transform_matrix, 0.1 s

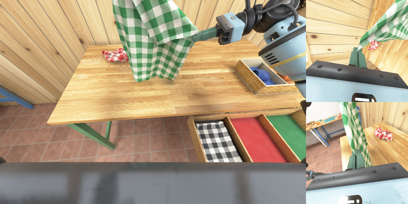R 609 -155 1075, 11 93 -34, 99 -11 0, 2. L 614 152 1292, 86 0 -50, -50 0 -86, 2. Base. Head 0 55. Camera 206 0 1245, 57 0 -82, 0 -100 0
right matrix: 0.042 0.994 0.105 0.609 0.339 -0.113 0.934 -0.155 0.940 -0.003 -0.342 1.075; gripper: 0.002
left matrix: -0.003 -0.503 0.864 0.614 -1.000 0.000 -0.003 0.152 0.001 -0.864 -0.503 1.292; gripper: 0.002
base: 0.000 0.000 0.000
head: 0.001 0.960

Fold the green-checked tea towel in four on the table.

right matrix: 0.041 0.993 0.107 0.607 0.339 -0.115 0.934 -0.155 0.940 -0.002 -0.342 1.076
left matrix: -0.002 -0.500 0.866 0.613 -1.000 0.000 -0.003 0.152 0.002 -0.866 -0.500 1.293; gripper: 0.000
base: -0.058 -0.005 0.023
